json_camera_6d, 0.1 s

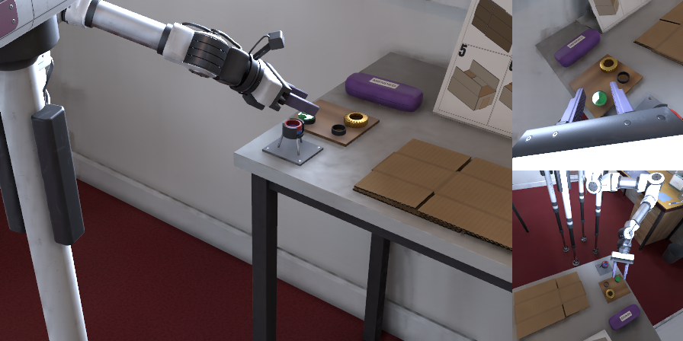R 91 -126 1570, 79 32 52, 33 50 -80, 46. Base. Camera 785, -1 -84 -54
{"arm": {"position": [0.091, -0.126, 1.570], "rotation": [0.521, -0.802, -0.292, 0.327, 0.503, -0.800], "gripper": 0.046}, "base": [0.000, 0.000, 0.000]}

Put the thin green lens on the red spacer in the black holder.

{"arm": {"position": [0.090, -0.123, 1.572], "rotation": [0.523, -0.802, -0.289, 0.329, 0.503, -0.800], "gripper": 0.046}, "base": [0.000, 0.000, 0.000]}
